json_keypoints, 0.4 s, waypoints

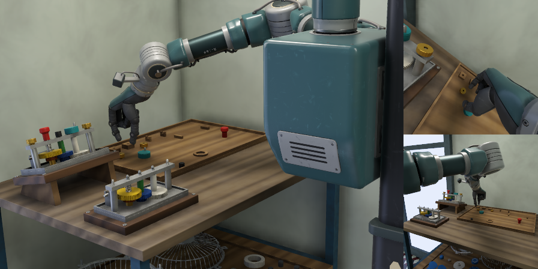R 704 -143 65, 0 -1 -100, 100 -1 0, 19, tips 15 23 124, 16 71 125, 6 43 75, -10 40 66, -21 39 60. Camera -471 956 518, 62 -74 -27, -77 -64 -3
{"arm": {"points": [704.2, -142.0, 185.5, 684.0, -142.8, 65.6, 723.3, -143.3, 65.4], "thumb": [14.9, 22.6, 124.2], "index": [15.6, 70.7, 125.2], "middle": [6.5, 43.2, 74.5], "ring": [-9.9, 40.1, 66.2], "little": [-21.4, 38.9, 59.8]}}

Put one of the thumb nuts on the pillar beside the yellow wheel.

{"arm": {"points": [723.0, -141.5, 167.3, 703.4, -141.5, 47.3, 743.4, -142.0, 47.4], "thumb": [15.0, 22.7, 124.2], "index": [15.5, 70.9, 125.2], "middle": [6.4, 43.7, 74.4], "ring": [-9.9, 40.4, 66.1], "little": [-21.0, 38.6, 59.9]}}
